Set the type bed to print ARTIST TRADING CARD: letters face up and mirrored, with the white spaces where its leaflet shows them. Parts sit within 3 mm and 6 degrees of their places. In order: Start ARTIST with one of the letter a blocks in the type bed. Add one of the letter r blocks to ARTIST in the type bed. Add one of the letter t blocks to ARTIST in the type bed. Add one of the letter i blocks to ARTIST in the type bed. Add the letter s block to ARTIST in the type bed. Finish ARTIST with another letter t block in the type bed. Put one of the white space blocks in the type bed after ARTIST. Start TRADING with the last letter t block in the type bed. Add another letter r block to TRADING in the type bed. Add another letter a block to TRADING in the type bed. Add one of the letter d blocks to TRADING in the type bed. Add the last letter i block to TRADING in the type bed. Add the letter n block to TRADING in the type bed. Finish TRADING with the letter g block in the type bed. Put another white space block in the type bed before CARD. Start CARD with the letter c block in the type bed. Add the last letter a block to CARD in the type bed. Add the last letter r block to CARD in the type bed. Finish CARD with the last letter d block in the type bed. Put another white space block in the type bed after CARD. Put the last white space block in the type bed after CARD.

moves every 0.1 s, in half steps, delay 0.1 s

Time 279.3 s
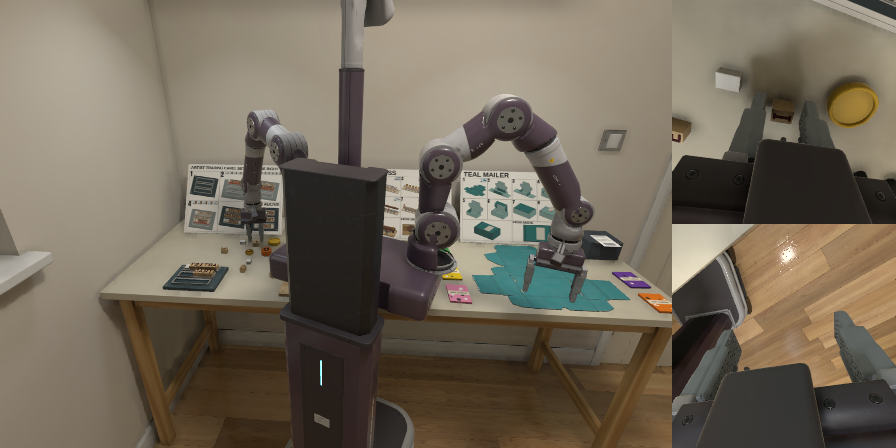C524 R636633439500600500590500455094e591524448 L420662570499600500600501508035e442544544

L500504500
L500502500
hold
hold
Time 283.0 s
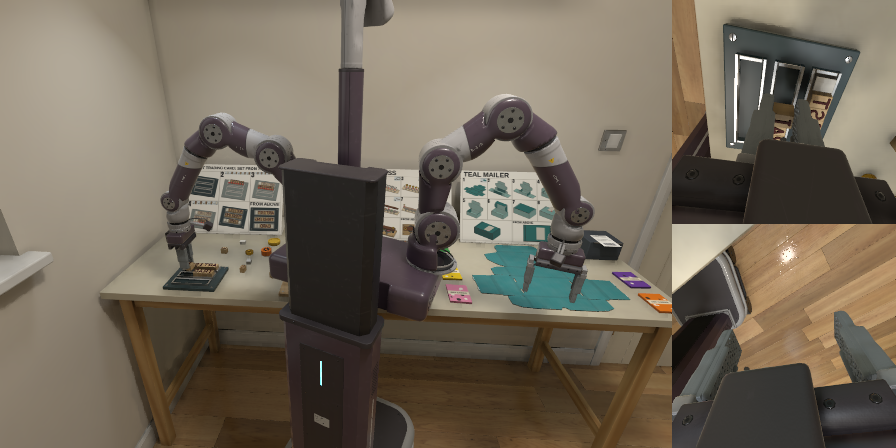C524 R636633438500600500590500455094e591524448 L376654507499600500507500600021e419542503

L500526500
L501520501
L506514500
L508508500
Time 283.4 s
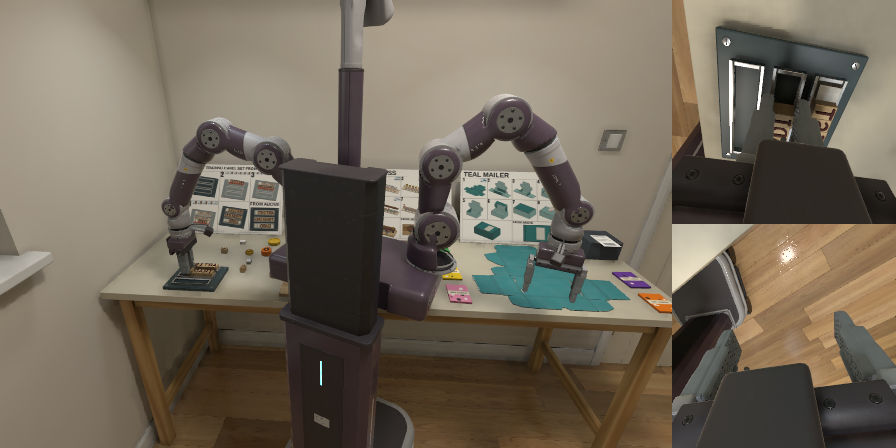C524 R636633438500600500590500455094e591524448 L376659507499600500507500600021e417546503

hold
hold
hold
hold
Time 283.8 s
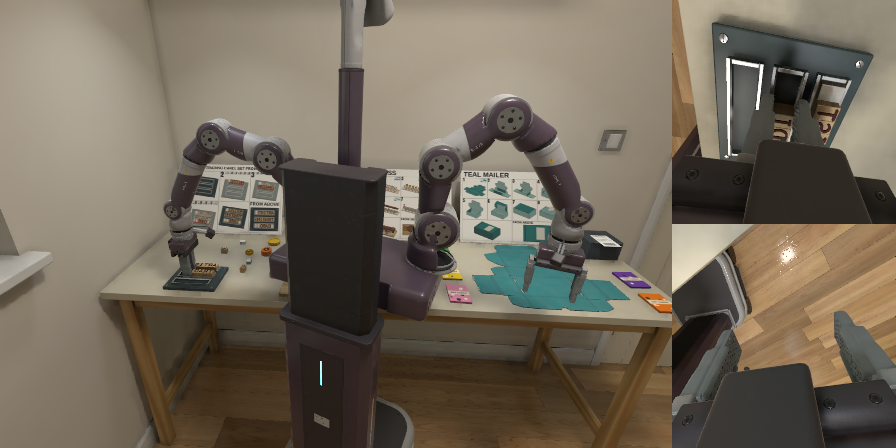C524 R636633438500600500590500455094e591524448 L377660507499600500507500600021e417546503

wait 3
L503498500500500500515
L503498500500500500504
L501488501
L501468501
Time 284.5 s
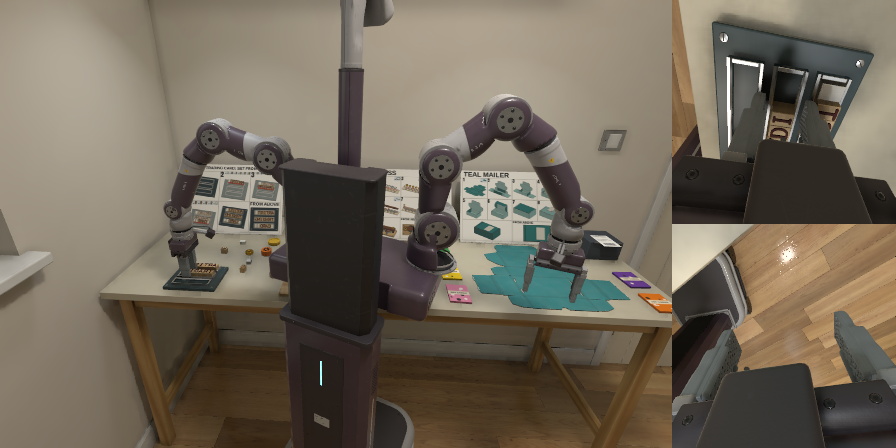C524 R636633438500600500590500455094e591524448 L377660507499600500507500600036e418545503

L508462506
L522470512500504500500
L543482528500512500500
L568492546500518500500
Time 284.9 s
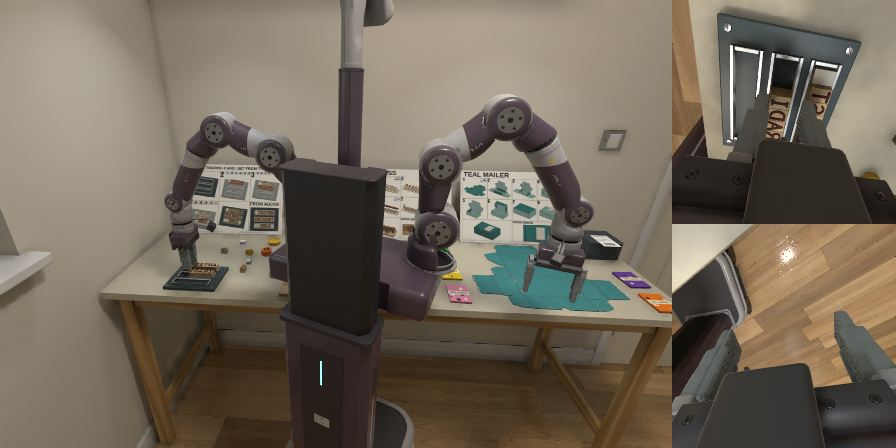C524 R636633438500600500590500455094e591524448 L381653509499600500510500600025e423539505

L589498560499524499510
L601500567500526497500
L608498572501528499500
L608498572501530499500
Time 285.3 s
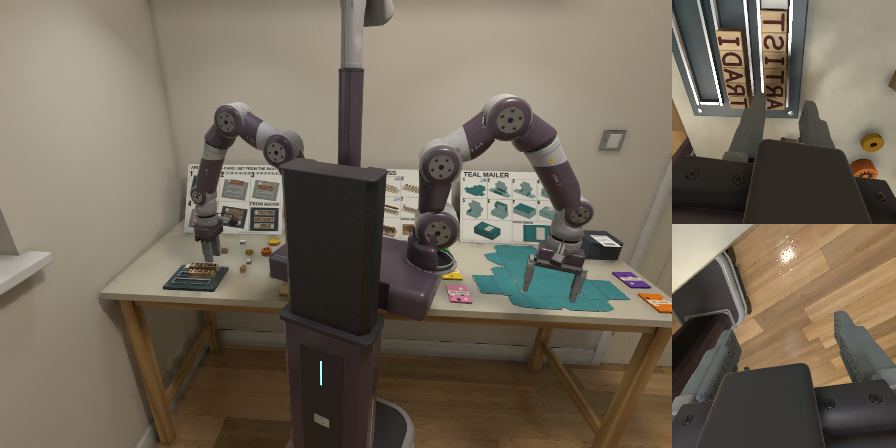C524 R636633438500600500590500455094e591524448 L400653523499600500528501596035e433533514

L608500572501528499500
L608500572501528499500
L609500573500530497500
L611500572502530496500e556492554
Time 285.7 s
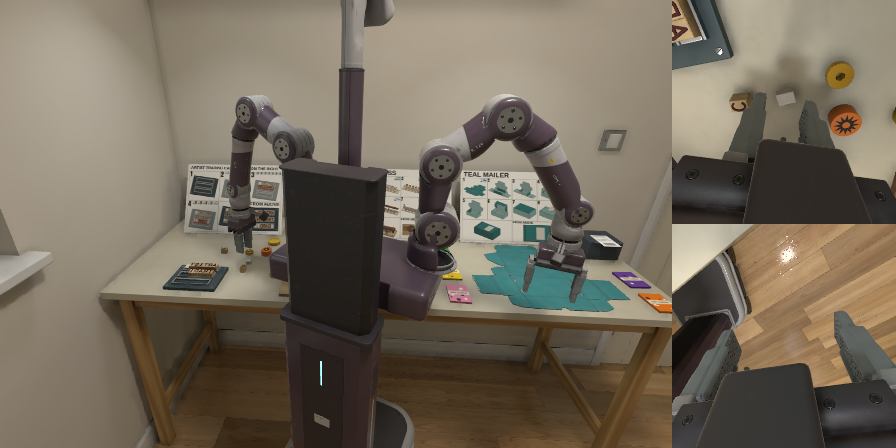C524 R636633438500600500590500455094e591524448 L424653539498600500548501588035e447530525

L609500570503528497500
L611500569503528497500
L615500562500530497500
L620498552500530497500
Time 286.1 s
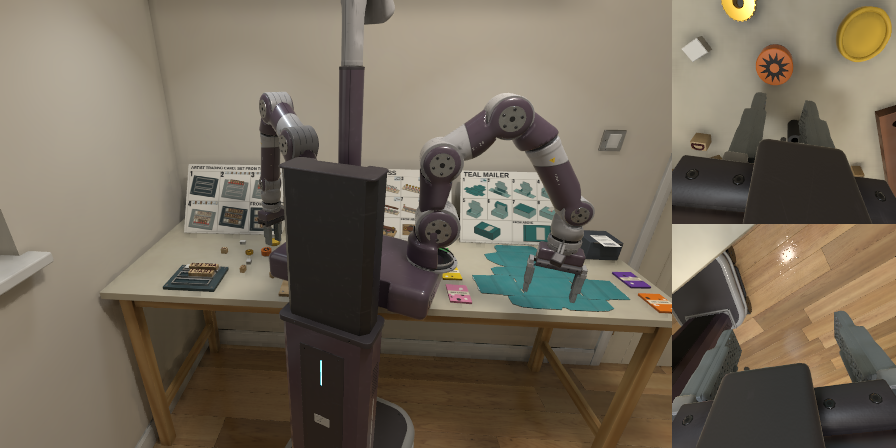C524 R637633439500600500590500455094e592523448 L448653554498600500566501575035e462529535

L623500538502528496500
L627500524502528496500
L631500511502530496500
L629500497502530496500
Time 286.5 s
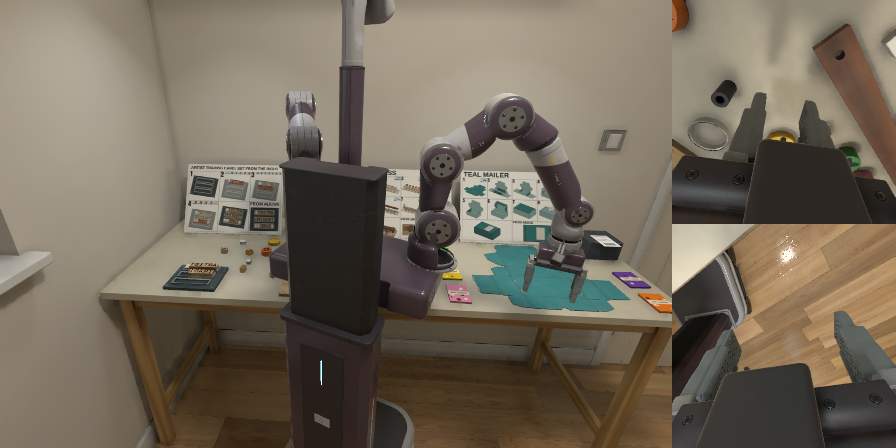C524 R637633439500600500590500455094e592523448 L475653561498600500581501559035e480529539

L628500482502528496500
L626500470500528497500
L622500457499530496500
L618500444499530496500
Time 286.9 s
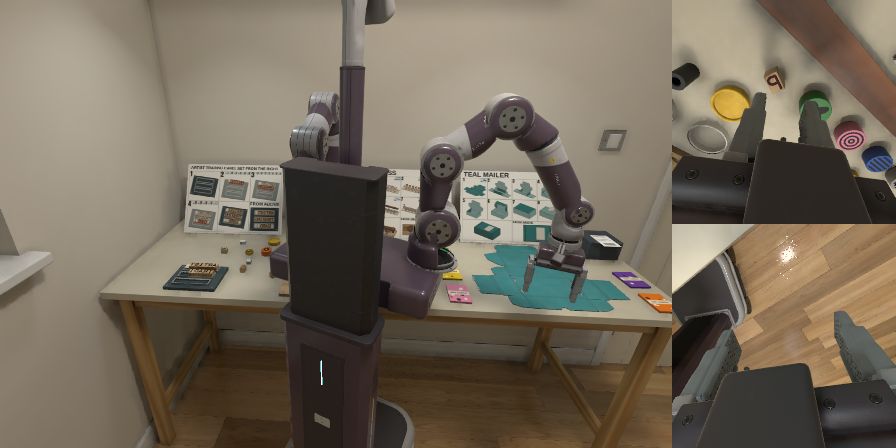C524 R637633439500600500590500455094e592523448 L503653557498600501592501540035e498529535

L615498439499528496500
L614498437499528496500
L612500436497530497500
L612500436497528497500
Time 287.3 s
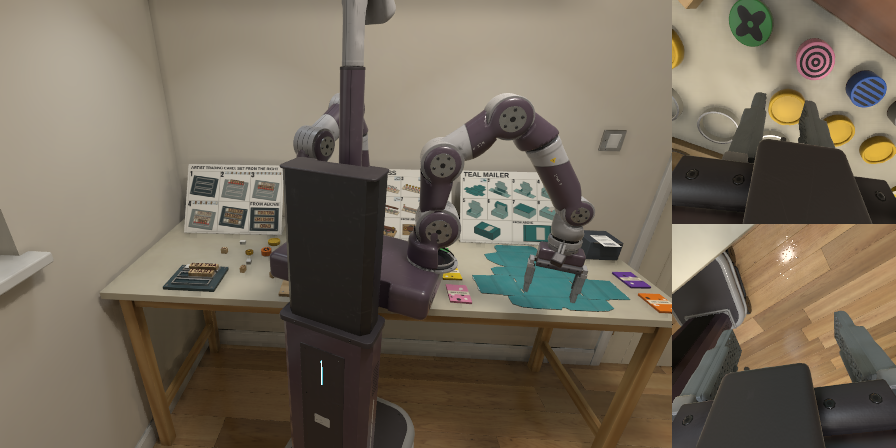C524 R637633438500600500590500455094e592523448 L529653543499600502598501519035e514530525

L612500436499528496500
L612500436497530497500
L612500436497528497500
L612500436497528497500
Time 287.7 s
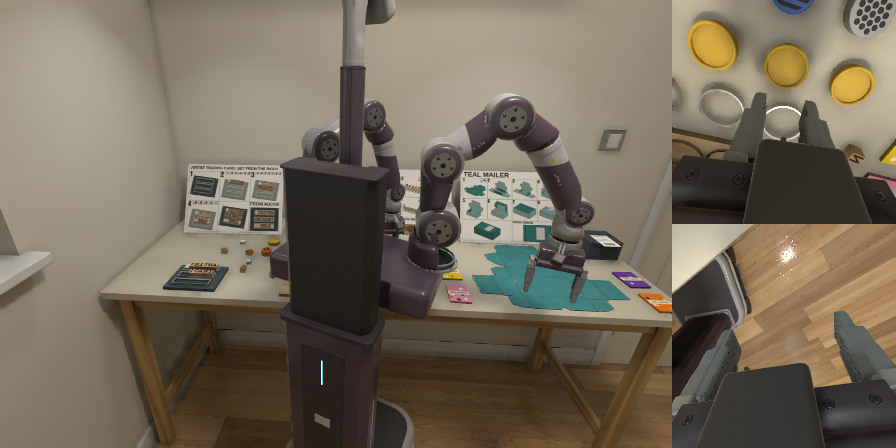C524 R637633438500600500590500455094e592523448 L554653529499600502600501497035e527534514

L605504440497528497500
L597512445497526497500
L574518459497520497500
L548516472497512497500
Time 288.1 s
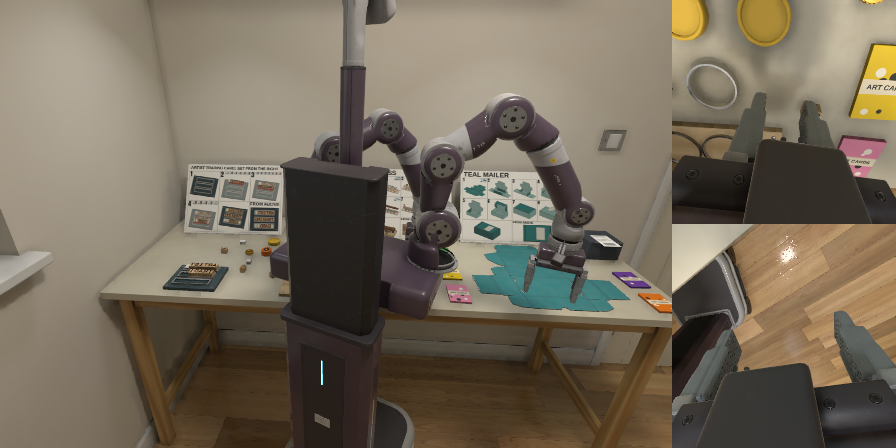C524 R637633438500600500590500455094e592523448 L576655517499600501597501477035e537542507

L525510485
L509504495500502497500
hold
hold
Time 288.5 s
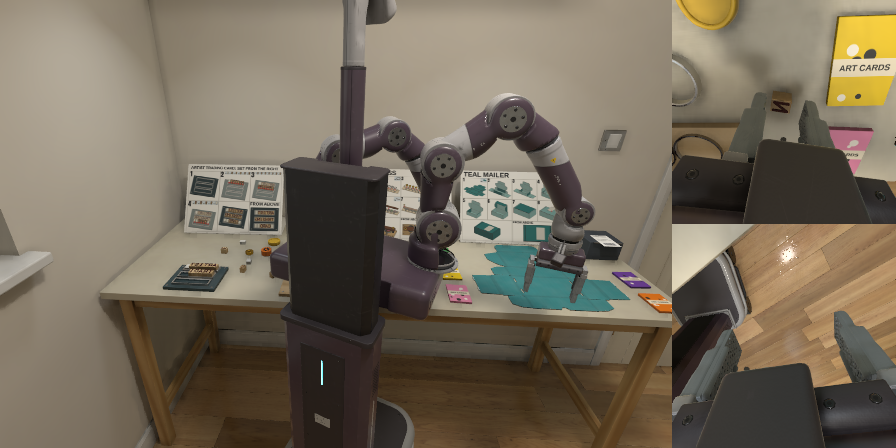C524 R637633439500600500590500455094e592523448 L581657514500600501596500473035e539544506

hold
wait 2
L496500501
hold
L497498500
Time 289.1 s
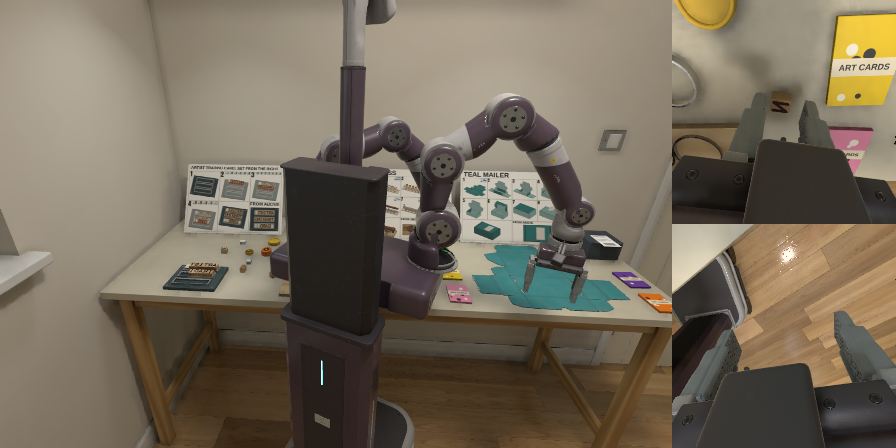C524 R637633438500600500590500455094e592523448 L580657514500600501596500473035e539544506

hold
hold
Re493510501 L497514500e500516500
L496526501500498500500
L497524503
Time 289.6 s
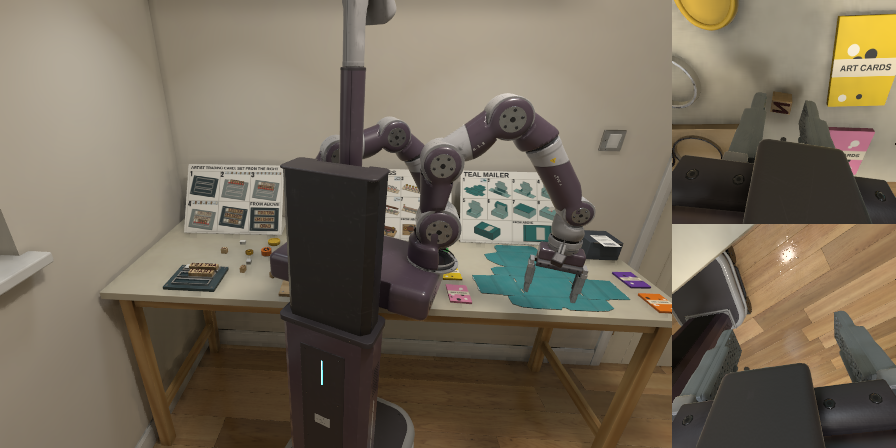C524 R637633438500600500590500455094e590525448 L580660514500600501596500473035e540546506

L499518501
L499514499
L499506499
hold
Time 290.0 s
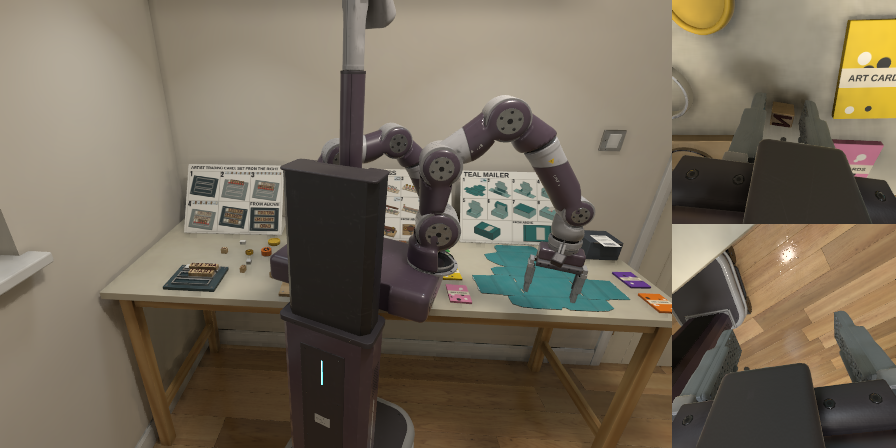C524 R637633438500600500590500455094e591524448 L580663514500600501597500474035e541548506

hold
L499498501500500500483
hold
hold
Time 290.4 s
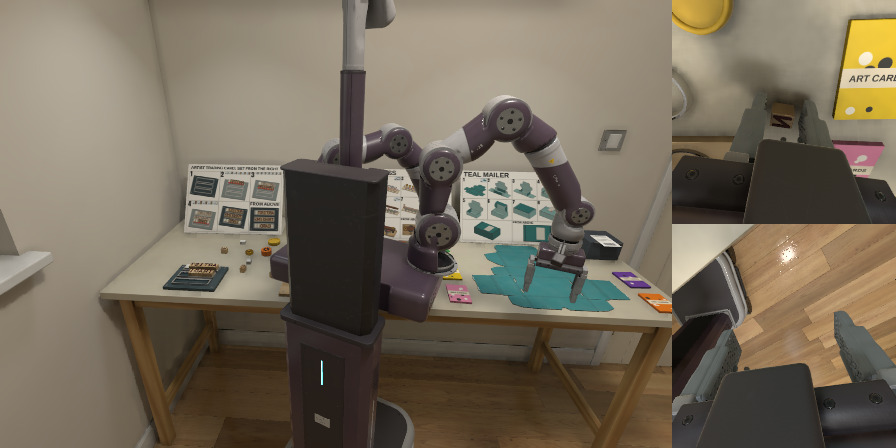C524 R637633438500600500590500455094e591524448 L580663514500600501597500474021e541548506

L499500499499500499495
L499492499
L497456500500500500500
L497424500
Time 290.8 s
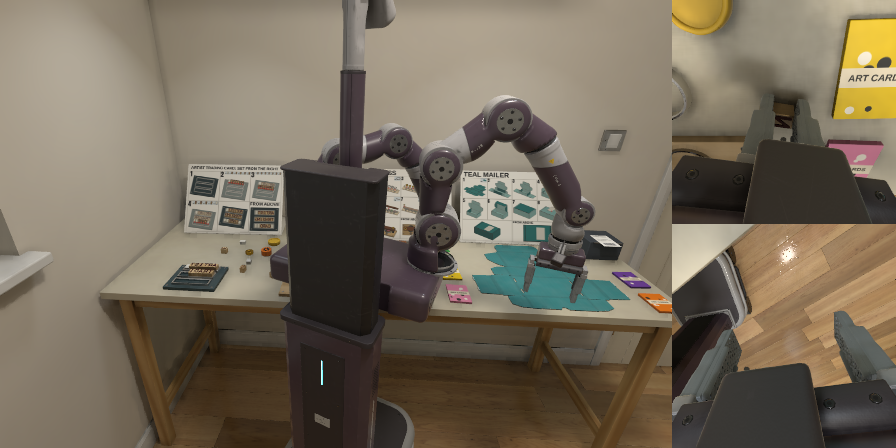C524 R637633439500600500590500455094e591524448 L580662514500600500597500474021e539546506

L496442498
L497478500
hold
hold
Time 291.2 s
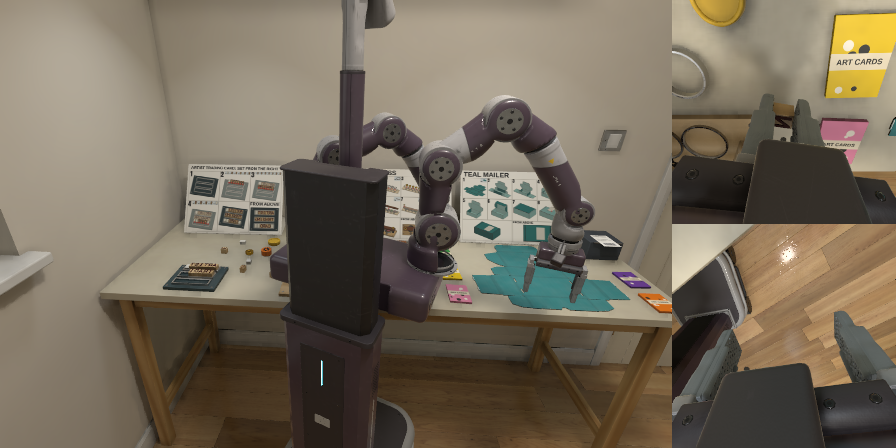C524 R637633438500600500590500455094e591524448 L580652514500600500597500474021e536541506

L486490508500496500500
L465482519500492500500
L438486533500486500500
L415494547500478500500
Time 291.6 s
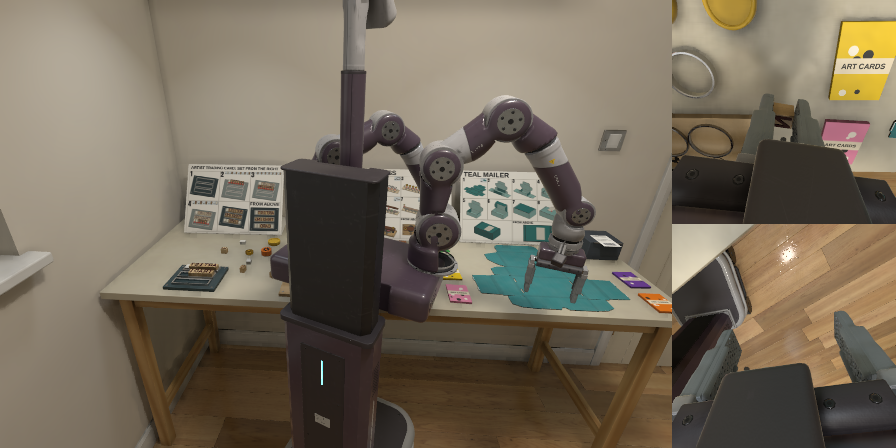C524 R637633438500600500590500455094e591524448 L575650517501600500598499478021e531537508

L399498556501474501500
L388498561501472501500
L383498565501472501500
L382500567500472503500
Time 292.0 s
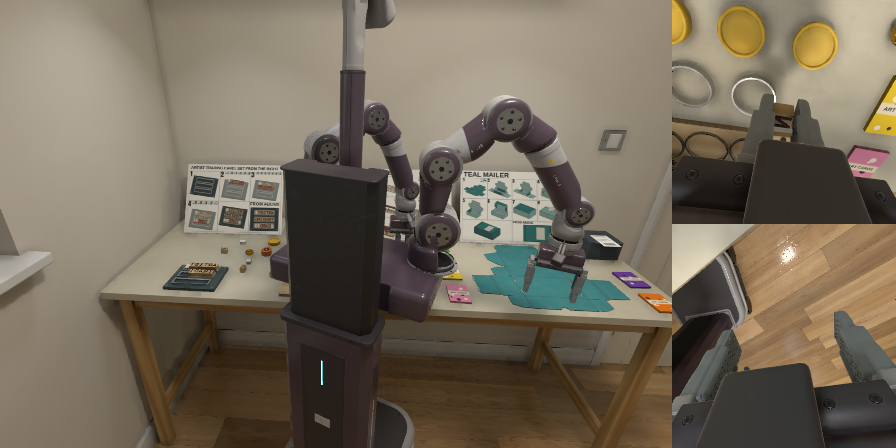C524 R637633439499600500590501455094e591525448 L553650530501600500600499498021e519531516

L382500564500472503500
L383500563503472503500
L383500565503472503500
L383498565503472503500
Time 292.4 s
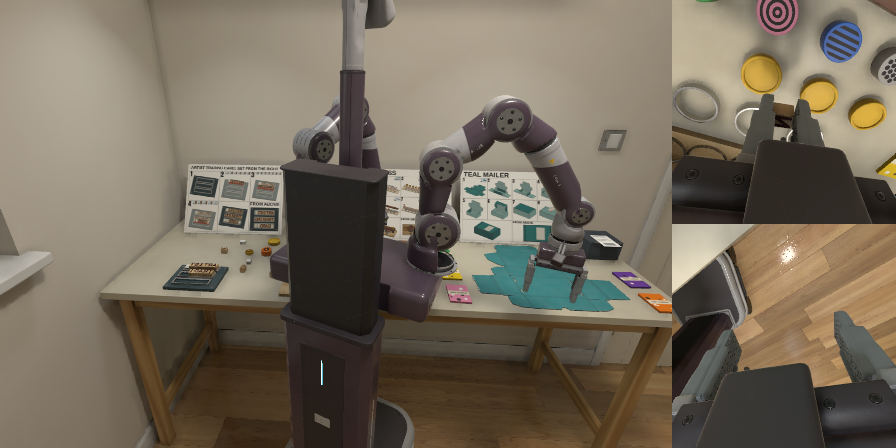C524 R637633438499600500590501455094e591525448 L527650544502600500598499519021e505528525

L382498561501470504500
L381500557501470504500
L375500548501472504500
L370500537501472504500
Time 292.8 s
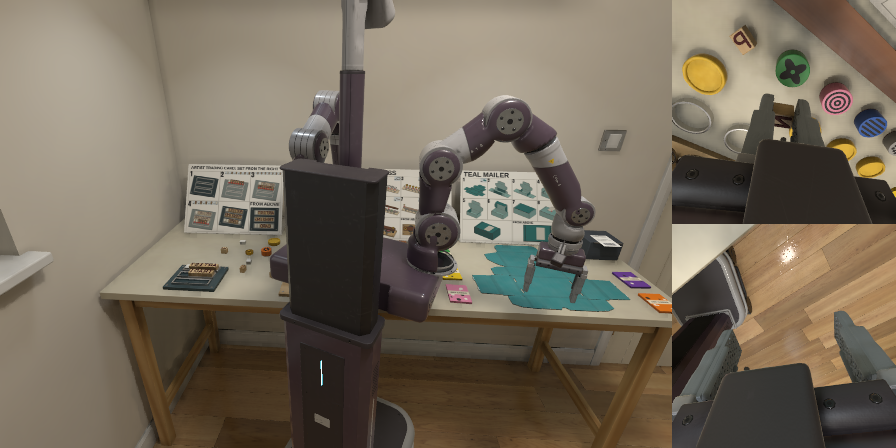C524 R637633439499600500590501455094e591525448 L502650557501600500591499540021e490528532

L368500522501472504500
L368498508501472504500
L367498493501472504500
L368500481500470503500
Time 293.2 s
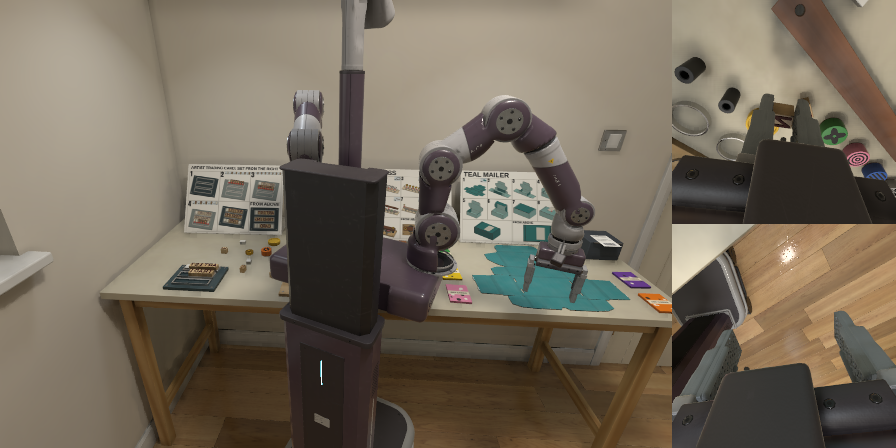C524 R637633439500600500590500455094e591525448 L473650561501600501581499559021e473528533

L374500465498472504500
L377500453498472504500
L382498441498472504500
L383498434498472504500
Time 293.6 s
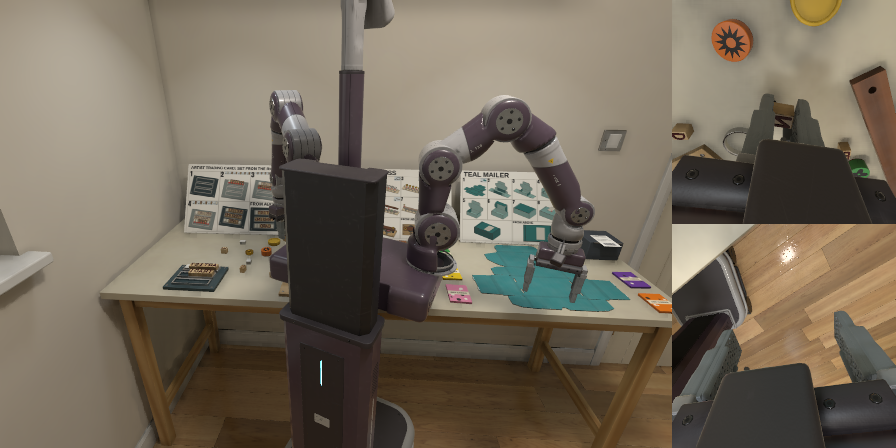C524 R637633439500600500590500455094e591525448 L445650552501600501566498575021e457528528

L386500431498470504500
L386500431497470503500
L385498433497472503500
L386500431497472503500
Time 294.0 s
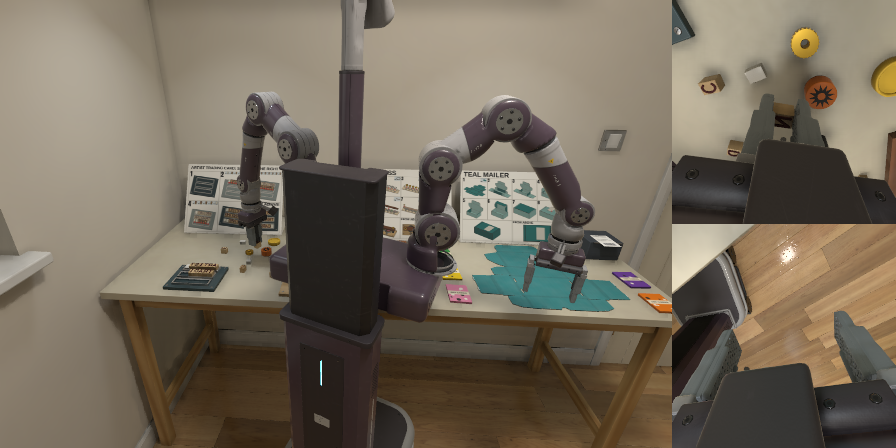C524 R637633438500600500590500455094e591525448 L421650537501600501548498588021e443530518

L386500431497472503500
L385498430497472503500
L385498430497470503500
L390500433497472503500
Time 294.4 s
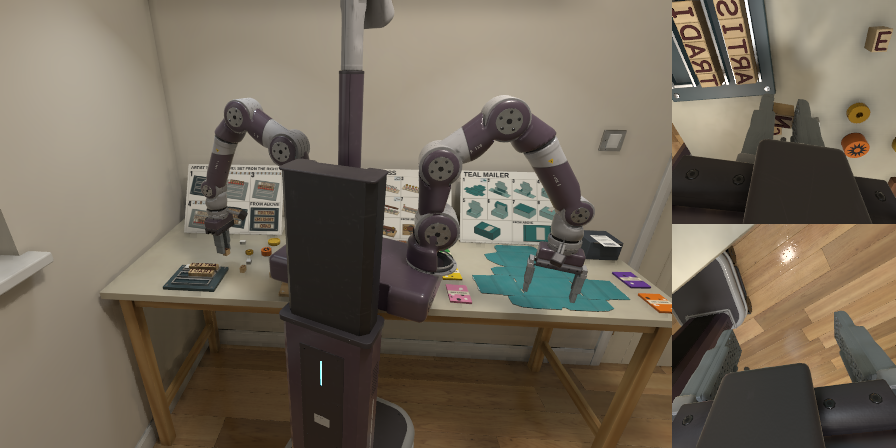C524 R636633438500600500590500455094e591525448 L396649522500600501528499596021e430535510

L399508439497474503500
L413516448497478503500
L438516463499484501500
L463512478500490503500
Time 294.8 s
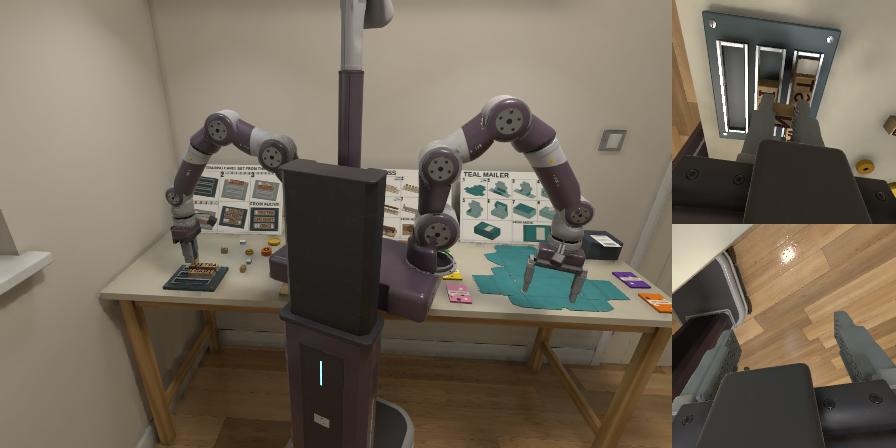C524 R636633438500600500590500455094e591525448 L375652509500600500510500600021e420543503

L483506491
hold
hold
hold
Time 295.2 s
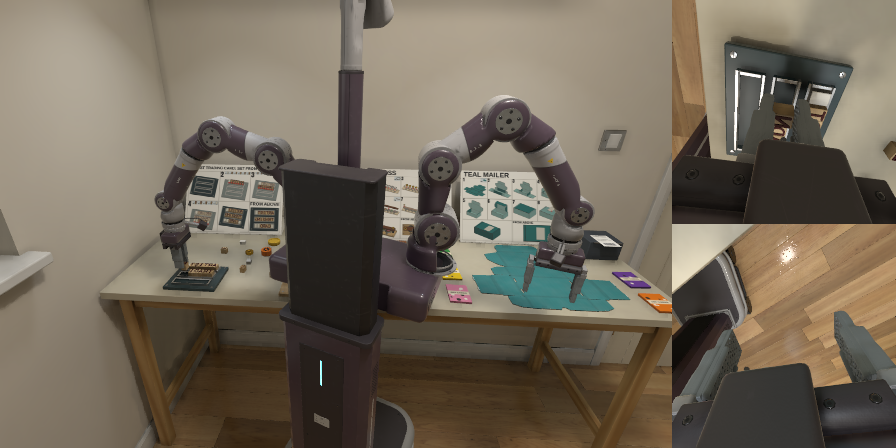C524 R636633438500600500590500455094e591525448 L372653507499600500507500600021e419544503

hold
hold
hold
L503498503
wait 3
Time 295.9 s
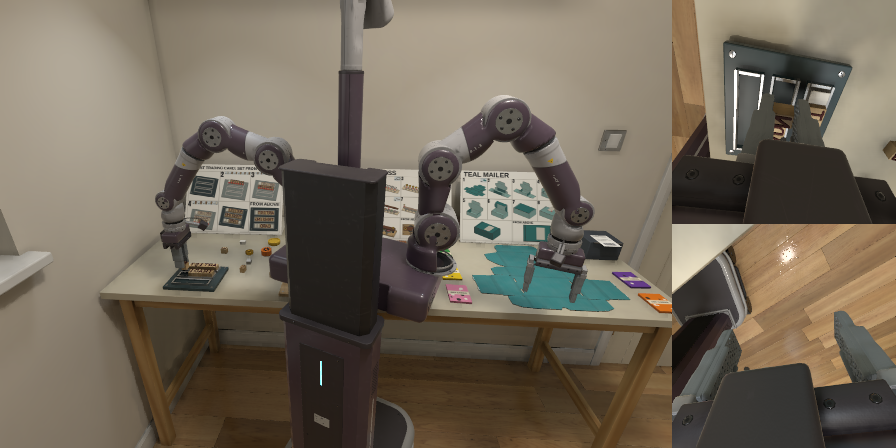C524 R636633438500600500590500455094e591525448 L372653508499600500507500600021e419544503

L503512500
L503526500
L501526501
L503522500
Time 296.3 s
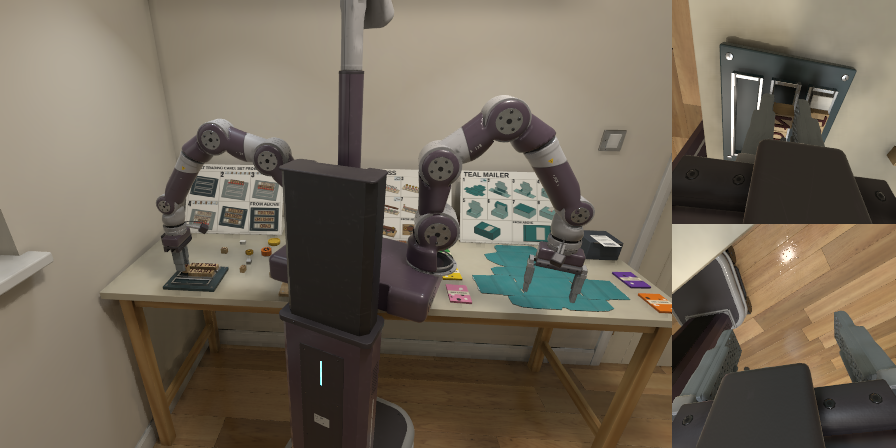C524 R636633438500600500590500455094e591525448 L372658508499600500507500600021e417547503

L506516500
L508508500
hold
hold
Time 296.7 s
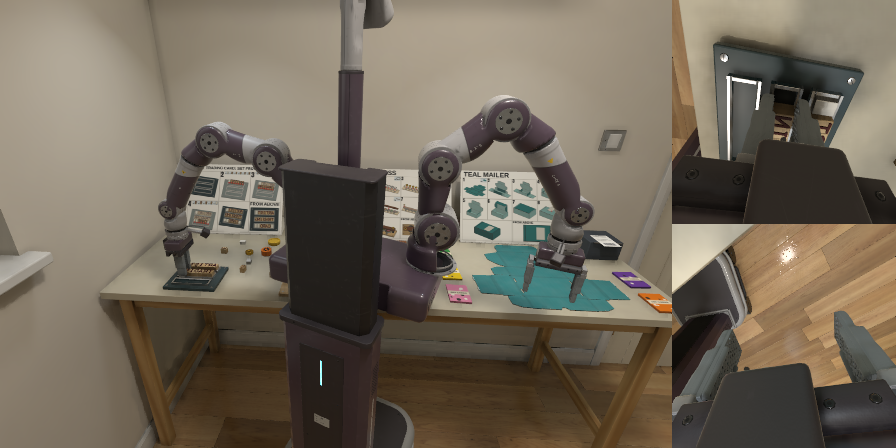C524 R636633438500600500590500455094e591525448 L373660507499600500507500600021e416548503

L501500501
hold
L503498500500500500515
L503498500500500500504
L501496501
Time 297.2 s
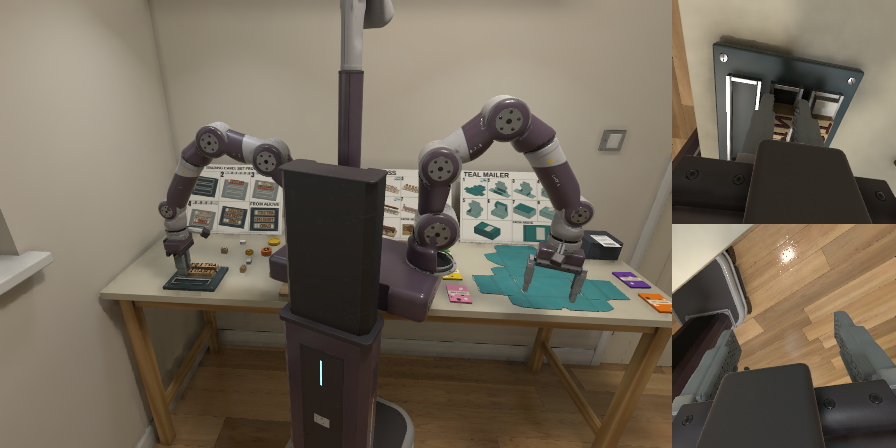C524 R636633438500600500590500455094e591525448 L373660507499600500507500600033e416548503

L501478501
L504462502
L517464509500502500500
L532474519
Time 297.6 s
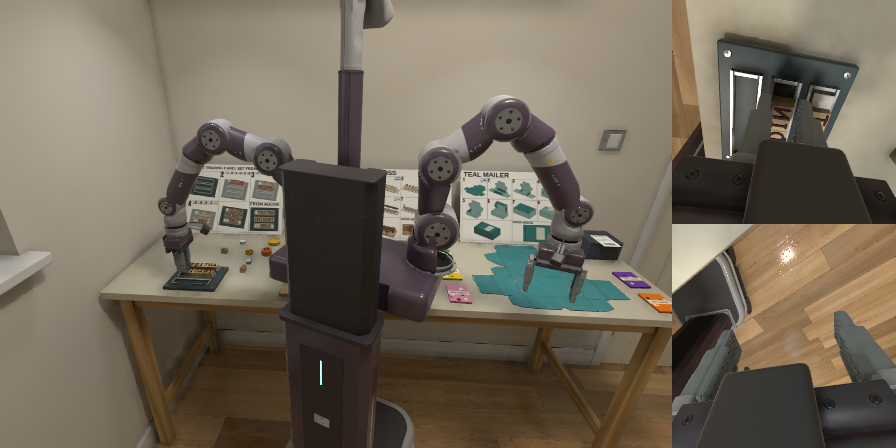C524 R636633438500600500590500455094e591525448 L374655508499600500507500600025e420543503

L558488536499504499500
L583496554499508499510
L601498564500510500500
L611498569501508499500
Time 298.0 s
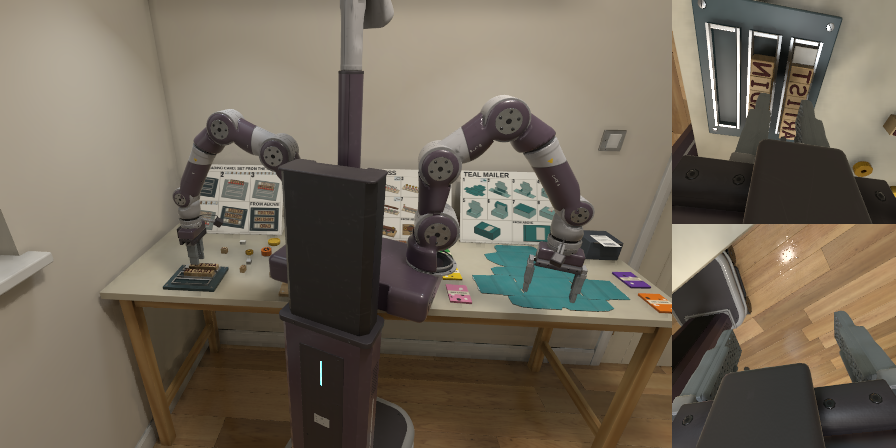C524 R636633438500600500590500455094e591525448 L388653517499600499512501599035e429537510

L615500570501508499500
L616500572501510499500
L615500570501510499500
L612500570501510499500
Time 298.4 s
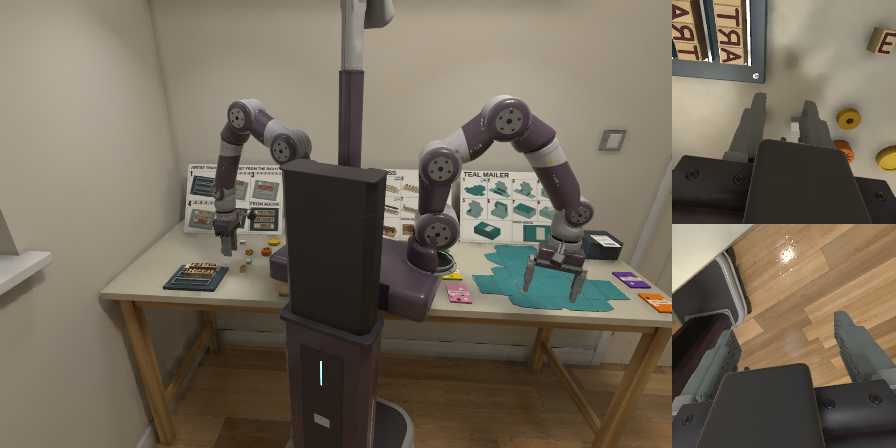C524 R636633438500600500590500455094e591525448 L413653533498600500518501598035e442532520

L614500572500510497500
L616500572502510496500
L617500569503510497500
L615500565503508497500
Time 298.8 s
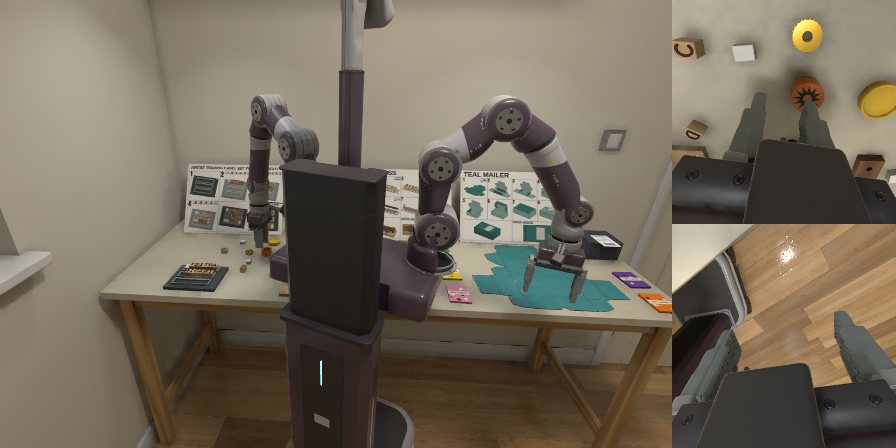C524 R637633439500600500590500455094e591525448 L438653548498600500526501597035e456530530

L620500558502510496500
L626500547502510496500
L630498534502510496500
L634498520502510496500
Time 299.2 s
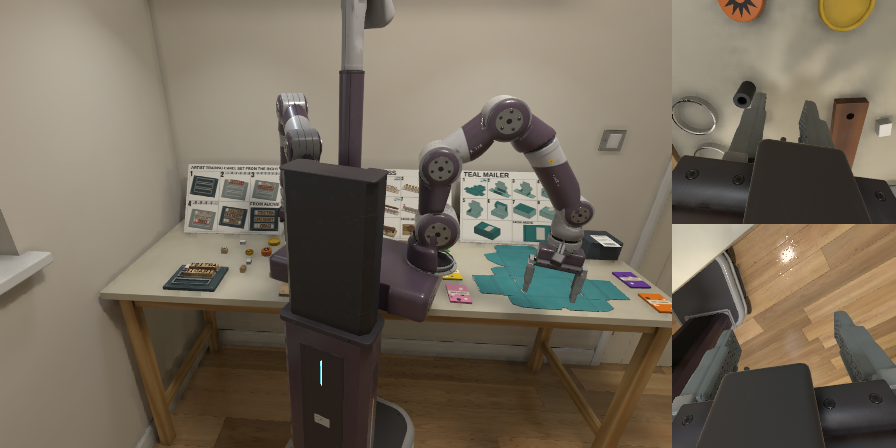C524 R637633439500600500590500455094e591525448 L465653560498600500532501595035e473530536

L633500507502510496500
L633500499502510496500
L636500496500508497500
L633500496499508496500
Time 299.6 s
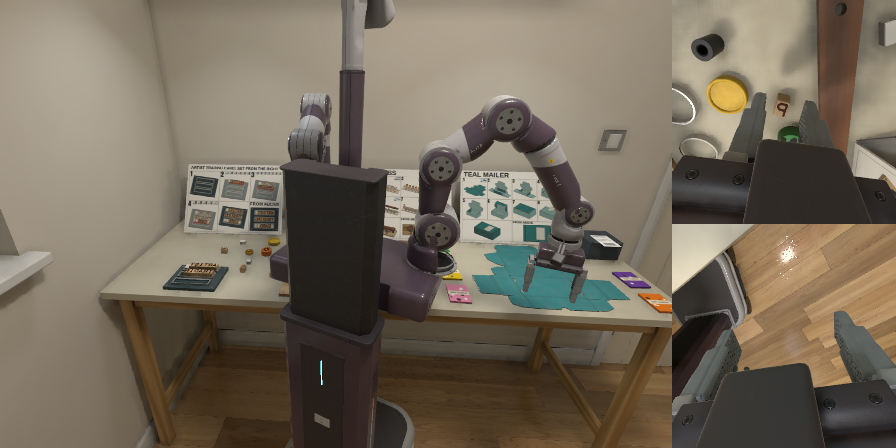C524 R637633439500600500590500455094e591525448 L494653561498600501539500592035e492531536

L636500496500510494500
L636500496500510494500
L635500495499510496500
L636498496500510497500
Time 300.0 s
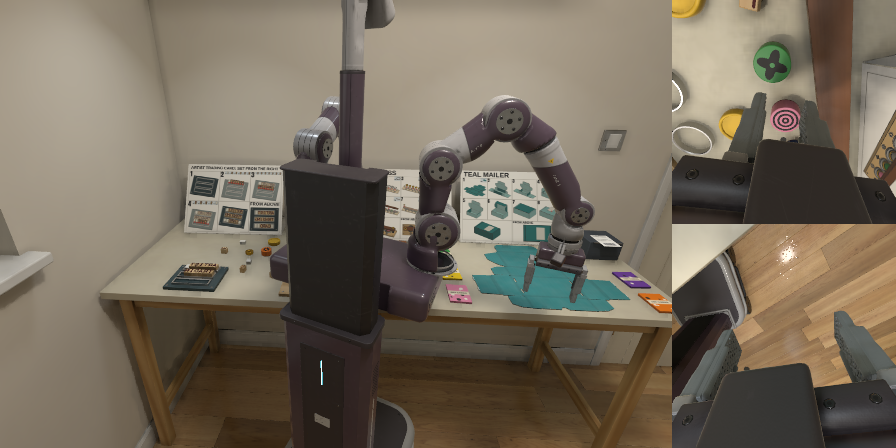C524 R637633439500600500590500455094e591525448 L524653560499600501545500589035e509534533

L633498496500510497500
L635500495499510496500
L633500496499508496500
L633500496500508497500
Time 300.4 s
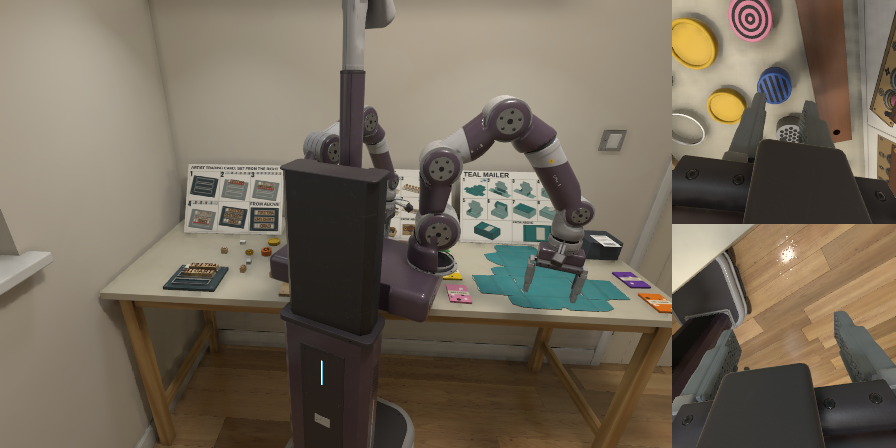C524 R637633439500600500590500455094e591525448 L554653559499600501552500586035e524541531

L619508495500510497500
L601518496499508496500
L571518500
L541514500502504496500
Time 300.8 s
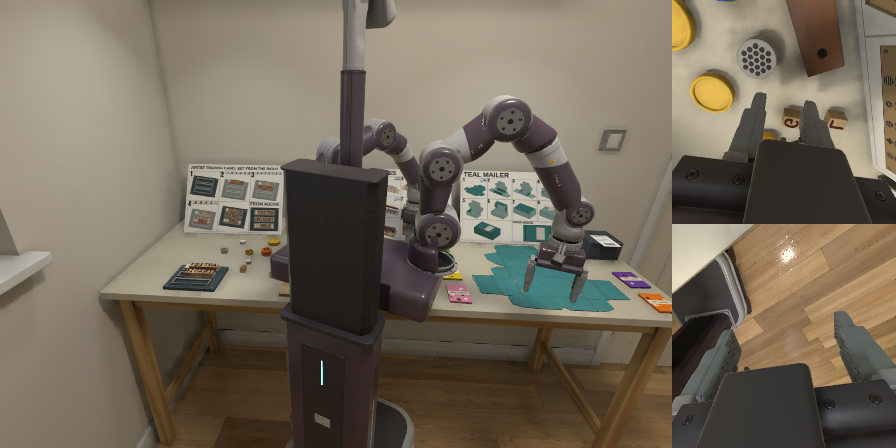C524 R637633439500600500590500455094e591524448 L578656558499600500556500583035e536552530

L520506501
hold
hold
L499500499
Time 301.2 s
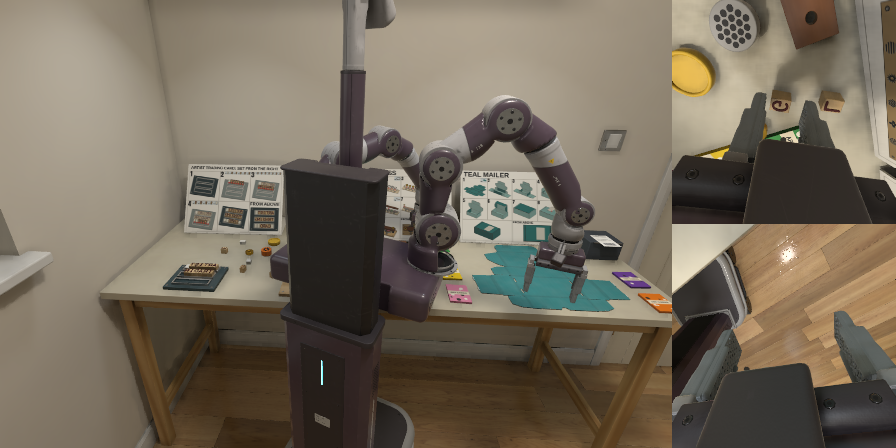C524 R637633439500600500590500455094e591524448 L582657558500600501558499582035e537554530

hold
hold
L496498498
hold
hold
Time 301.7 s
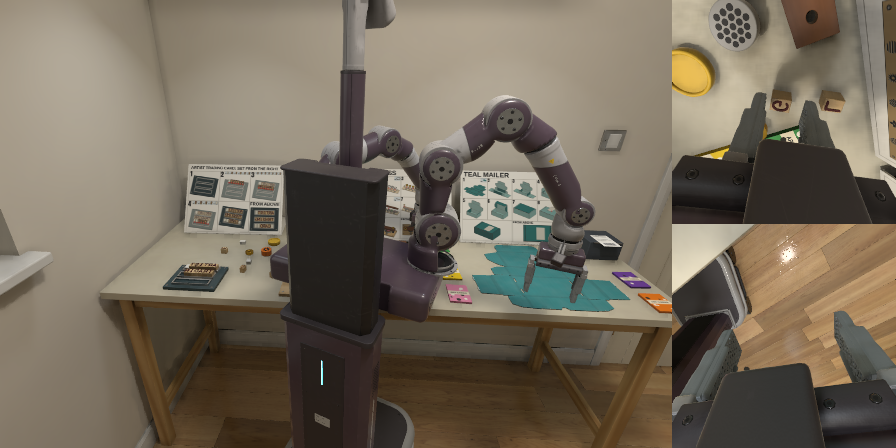C524 R637633439500600500590500455094e591524448 L582657558500600501558499582035e537554530

hold
L496512498
L496526498
L497526500
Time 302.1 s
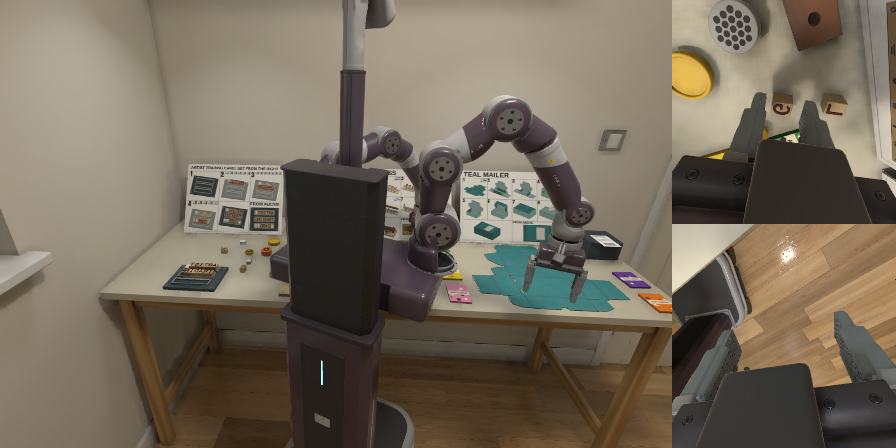C524 R637633439500600500590500455094e591524448 L581660558500600501558499582035e538555531

L497518500500500500500
L497510500
L497506500
hold
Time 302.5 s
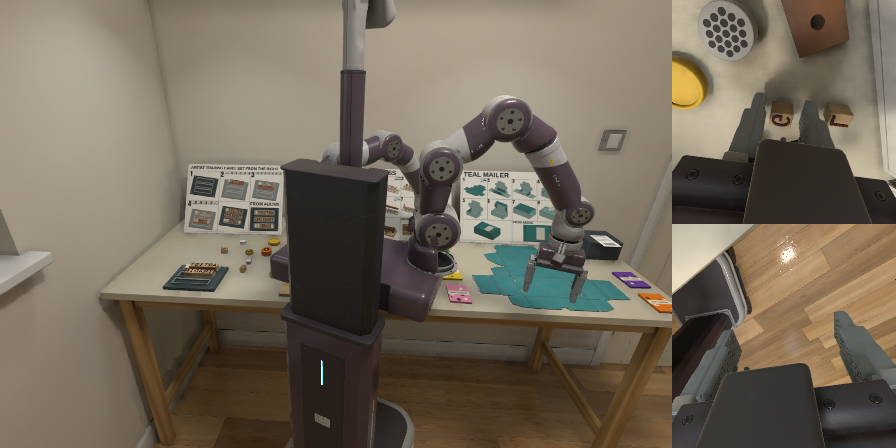C524 R637633439500600500590500455094e591524448 L581663558500600501558499582035e539558531

hold
L499498499500500500483
hold
hold
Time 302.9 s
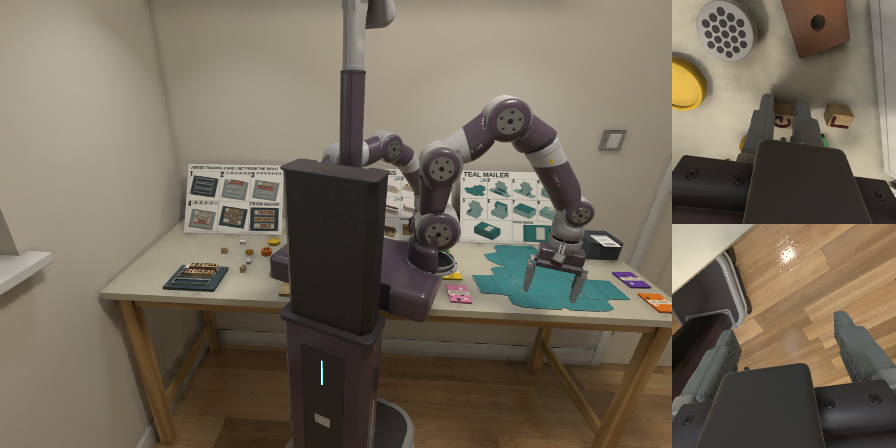C524 R637633439500600500590500455094e591524448 L582663558500600501558500582021e539558531

L497498500500500500495
L497490500
L499454499
L499422499
L496442498
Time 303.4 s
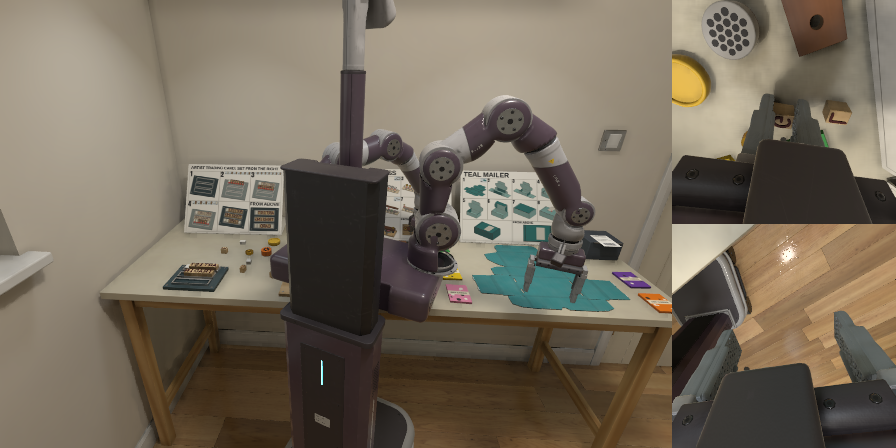C524 R637633439500600500590500455094e591524448 L582657558500600501558499582021e536552530

L496480498
hold
hold
L482490501
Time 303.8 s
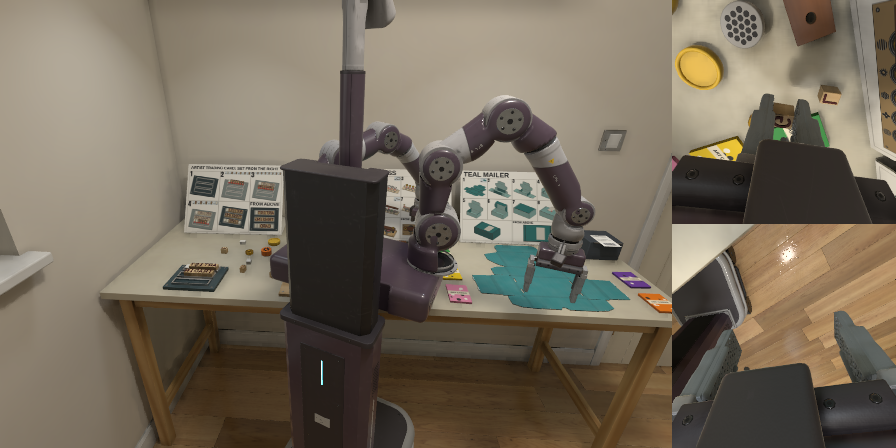C524 R637633439500600500590500455094e591524448 L581652558500600501558500582021e536551529

L459480500500498500500
L426484500500494500500
L398494502500492500500
L378498504500492500500
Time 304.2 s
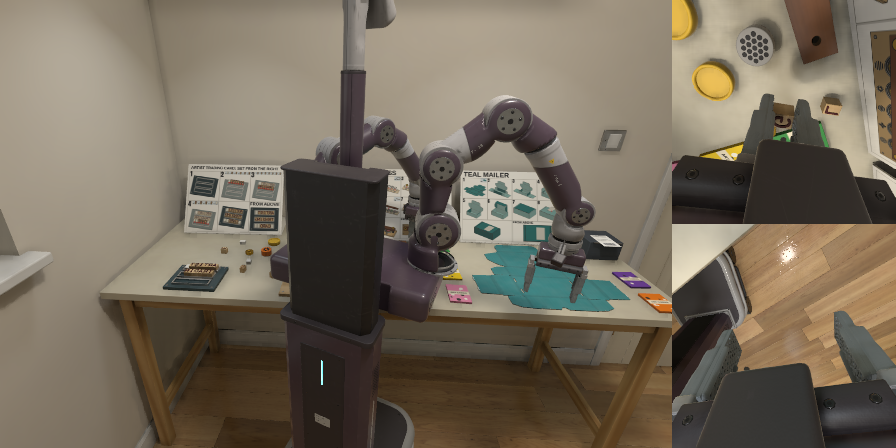C524 R637633439499600500590500455094e591524448 L570650559501600501555499583021e527542530

L367498504499492501500
L363498503500490503500
L363500503500490503500
L361500504500492503500
